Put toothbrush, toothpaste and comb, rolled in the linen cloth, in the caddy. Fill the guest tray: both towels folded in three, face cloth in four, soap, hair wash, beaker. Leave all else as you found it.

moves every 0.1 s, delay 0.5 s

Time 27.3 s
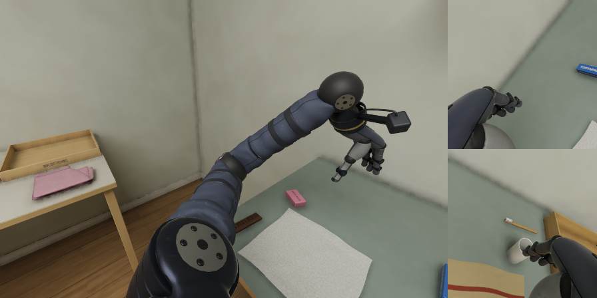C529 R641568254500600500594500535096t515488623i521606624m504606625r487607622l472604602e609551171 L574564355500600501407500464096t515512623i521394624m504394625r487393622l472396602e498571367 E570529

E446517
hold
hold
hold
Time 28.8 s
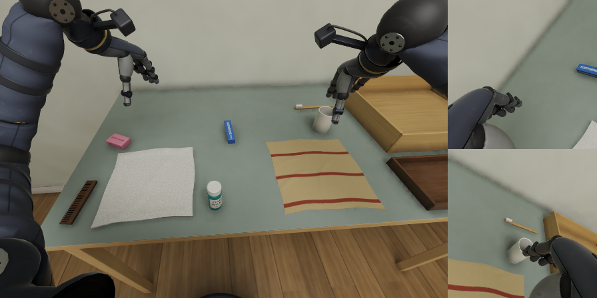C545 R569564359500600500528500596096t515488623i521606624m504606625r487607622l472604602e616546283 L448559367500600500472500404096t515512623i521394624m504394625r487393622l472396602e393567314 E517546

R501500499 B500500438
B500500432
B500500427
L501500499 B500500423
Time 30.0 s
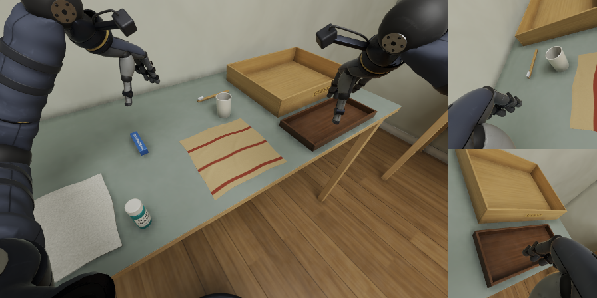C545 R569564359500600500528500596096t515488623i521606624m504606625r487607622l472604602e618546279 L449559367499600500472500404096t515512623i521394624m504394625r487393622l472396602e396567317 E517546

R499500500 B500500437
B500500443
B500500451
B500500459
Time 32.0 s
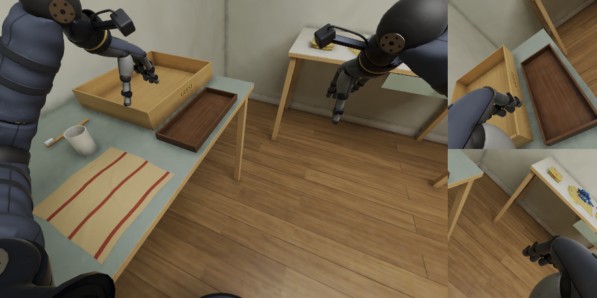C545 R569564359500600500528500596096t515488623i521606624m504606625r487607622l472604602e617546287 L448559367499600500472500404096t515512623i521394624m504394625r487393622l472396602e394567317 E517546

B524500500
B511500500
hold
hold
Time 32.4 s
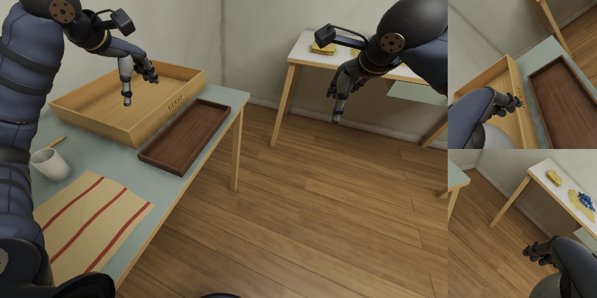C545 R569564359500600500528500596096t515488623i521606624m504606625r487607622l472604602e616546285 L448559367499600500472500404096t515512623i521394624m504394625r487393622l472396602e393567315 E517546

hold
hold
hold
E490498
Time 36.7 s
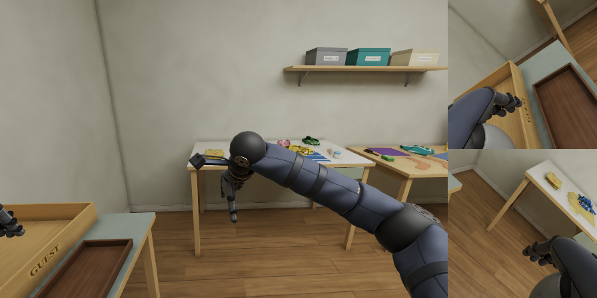C517 R533572368500600500502500600096t515488623i521606624m504606625r487607622l472604602e599554307 L415568343499600500499500400096t515512623i521394624m504394625r487393622l472396602e376575276 E501517

E625500
E606500
E584500
E561500
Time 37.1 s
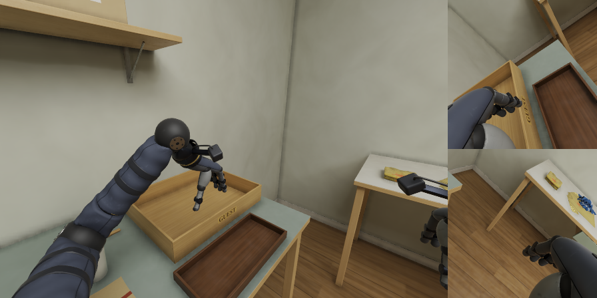C517 R619572308500600500571500571096t515488623i521606624m504606625r487607622l472604602e625554219 L517568372500600501430500429096t515512623i521394624m504394625r487393622l472396602e443575352 E545517

E536500
hold
hold
hold
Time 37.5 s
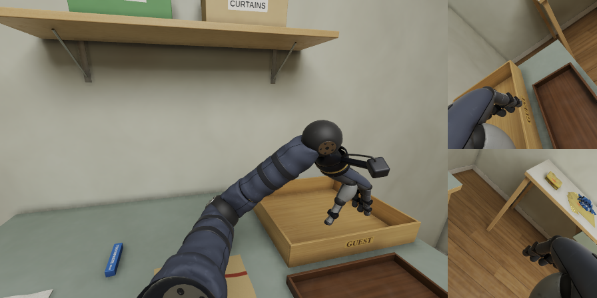C517 R642572237500600500597500524096t515488623i521606624m504606625r487607622l472604602e601554158 L588568345500600501403500475096t515512623i521394624m504394625r487393622l472396602e513575365 E576517

hold
hold
hold
hold
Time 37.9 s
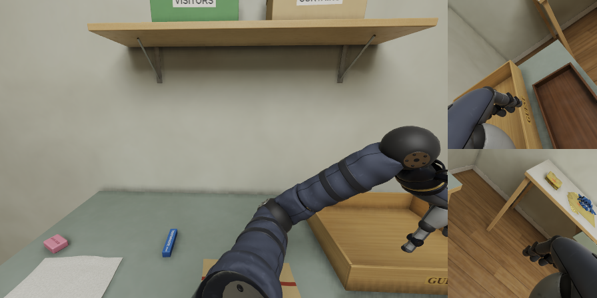C517 R641572214500600500600500508096t515488623i521606624m504606625r487607622l472604602e588554142 L605568329500600501400500491096t515512623i521394624m504394625r487393622l472396602e535575361 E586517

B500500503
B500500509
B500500517
B500500524
R500500502 L499500501 B500500532
L499500501 B500500539
B500500545
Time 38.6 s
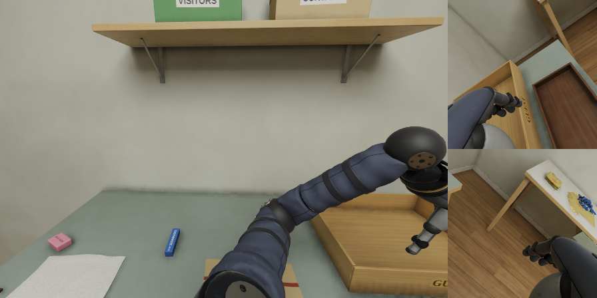C517 R641572213500600500600500508096t515488623i521606624m504606625r487607622l472604602e588554143 L606568329500600501400500491096t515512623i521394624m504394625r487393622l472396602e535575362 E586517

R499499501 L499500501 B500500551
B500500557
B500500562
B500500567
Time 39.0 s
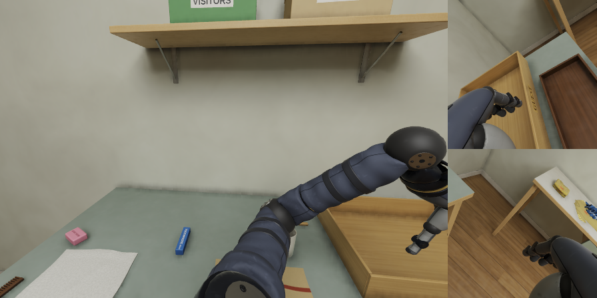C517 R641573214500600500600500508096t515488623i521606624m504606625r487607622l472604602e589554144 L605568329500600501400500491096t515512623i521394624m504394625r487393622l472396602e533575362 E586517

B500500571
R500500501 B500500575
L499499501 B500500578
B500500581
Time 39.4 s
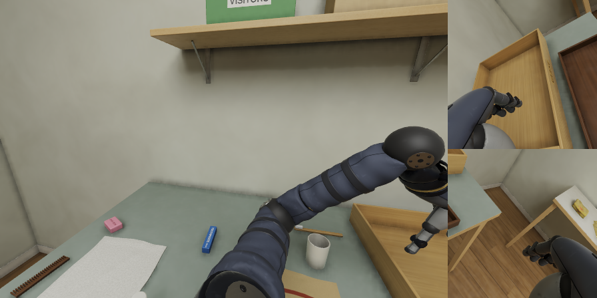C517 R641572214500600500600500508096t515488623i521606624m504606625r487607622l472604602e590554145 L605568329500600501400500491096t515512623i521394624m504394625r487393622l472396602e532575363 E586517

B500500583
B500500584
B500500585
B500500584
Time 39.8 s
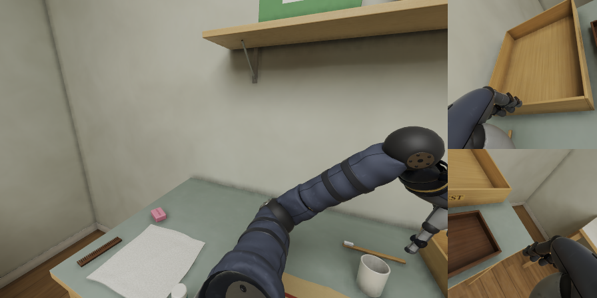C517 R641572214500600500600500508096t515488623i521606624m504606625r487607622l472604602e590554146 L605568329500600501400500491096t515512623i521394624m504394625r487393622l472396602e531575363 E586517

B500500583
B500500582
B500500580
B500500577
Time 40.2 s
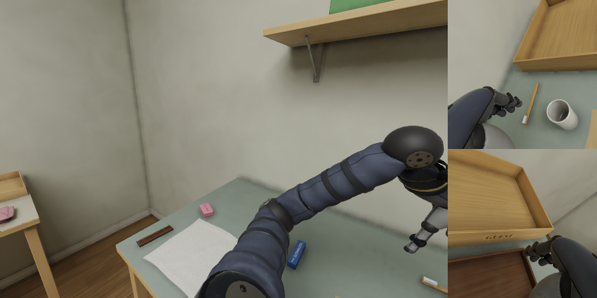C517 R641572214500600500600500508096t515488623i521606624m504606625r487607622l472604602e591554146 L605567329500600501400500491096t515512623i521394624m504394625r487393622l472396602e531575363 E586517

B500500573
L500500499 B500500569
B500500564
B500500559
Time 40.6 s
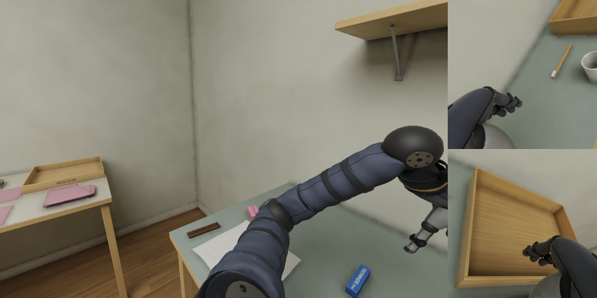C517 R641572214500600500600500508096t515488623i521606624m504606625r487607622l472604602e590554146 L605567329500600501400500491096t515512623i521394624m504394625r487393622l472396602e531575363 E586517

B500500554
B500500548
R500500498 L500500499 B500500541
B500500533
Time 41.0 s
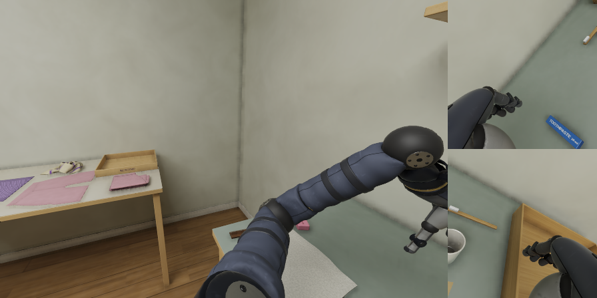C517 R641572214500600500600500508096t515488623i521606624m504606625r487607622l472604602e590554145 L605567329500600500400500491096t515512623i521394624m504394625r487393622l472396602e532575362 E586517

B500500526
B500500520
R499500499 L501499499 B500500513
R499500498
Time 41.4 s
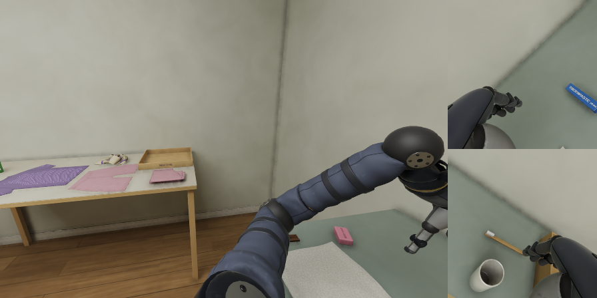C517 R641572214500600500600500508096t515488623i521606624m504606625r487607622l472604602e589554144 L605568329500600500400500491096t515512623i521394624m504394625r487393622l472396602e533575362 E586517

hold
L500500498
L500500499
R500499501
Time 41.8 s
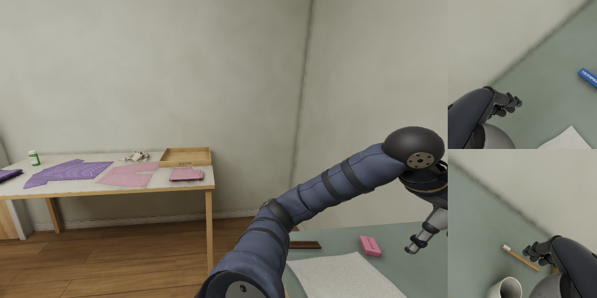C517 R641572214500600500600500508096t515488623i521606624m504606625r487607622l472604602e588554143 L605568329500600501400500491096t515512623i521394624m504394625r487393622l472396602e535575361 E586517

hold
hold
hold
E494502
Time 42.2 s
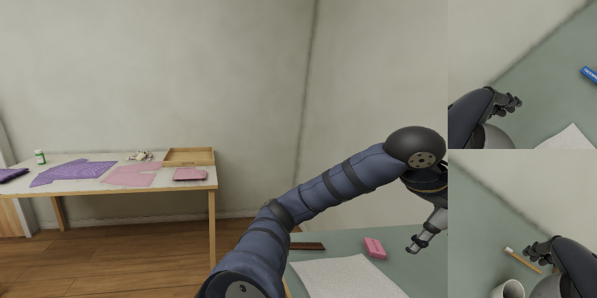C517 R641573213500600500600500508096t515488623i521606624m504606625r487607622l472604602e588554142 L606567329500600501400500491096t515512623i521394624m504394625r487393622l472396602e536575361 E586517

E476509
E448519
E416531
E386542
E363550
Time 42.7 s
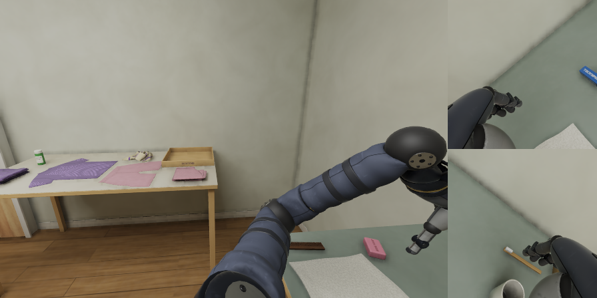C517 R641572214500600500600500508096t515488623i521606624m504606625r487607622l472604602e588554143 L605567329500600501400500491096t515512623i521394624m504394625r487393622l472396602e535575361 E586517

E348556
E341558
E344557
E355553
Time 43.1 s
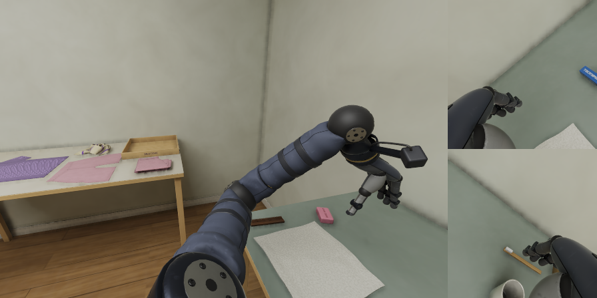C523 R640570257500600500593500538096t515488623i521606624m504606625r487607622l472604602e611552173 L571565356500600501408500461096t515512623i521394624m504394625r487393622l472396602e495573366 E568524

E375546
E402536
E435524
hold
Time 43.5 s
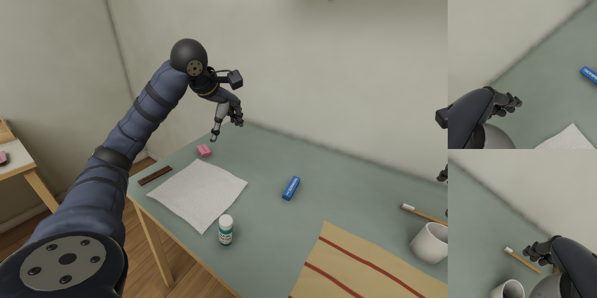C537 R594566340500600500549500587096t515488623i521606624m504606625r487607622l472604602e623548255 L478561374500600500452500412096t515512623i521394624m504394625r487393622l472396602e413569334 E530538

hold
hold
hold
hold
